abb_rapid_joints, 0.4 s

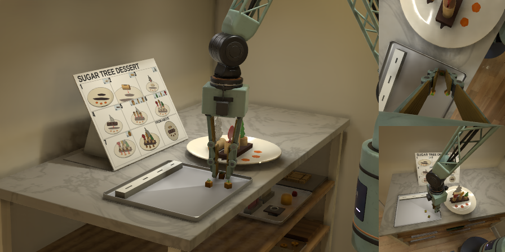R joints -24 29 124 0 27 122, 583 245 33, 0 0 -100, -99 15 0, 25. Torso joints 19. Base. Camera 583 1933 608, 6 -96 -26, -100 -7 4
MoveAbsJ [-23.9,29.2,124.4,-0.1,26.6,122.3], vmax, fine, tool0;
g_MoveTo 25.0;
Set_torso [19.3];
Set_base [0.0,0.0,0.0];

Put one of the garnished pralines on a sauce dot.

MoveAbsJ [-23.9,29.2,124.4,-0.1,26.6,122.4], vmax, fine, tool0;
g_MoveTo 17.0;
Set_base [-0.1,0.0,0.0];
